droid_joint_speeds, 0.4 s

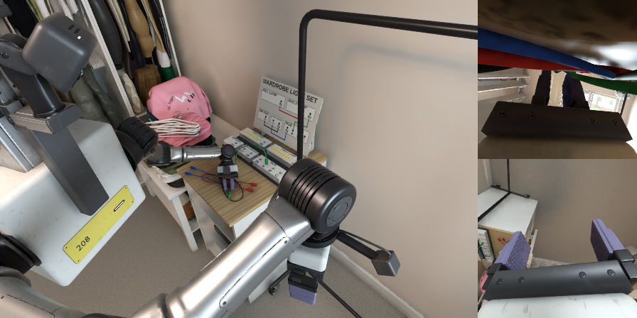R joints 97 4 -71 61 -94 110 -122, 603 13 496, 0 0 -100, 0 -100 0, 94. L joints -38 31 41 79 100 -94 64, 130 540 27, 34 -75 -57, 91 42 0, 21. Torso joints 530. Base. Camera 639 -239 937, -38 68 -63, 91 40 -12

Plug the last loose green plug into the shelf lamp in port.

[0.00, 0.00, 0.00, 0.00, 0.00, 0.00, 0.00, 0.00, 0.02, -0.03, -0.04, 0.05, -0.03, 0.04, 0.03, 0.78, 0.000, 0.000, 0.000, 0.000]
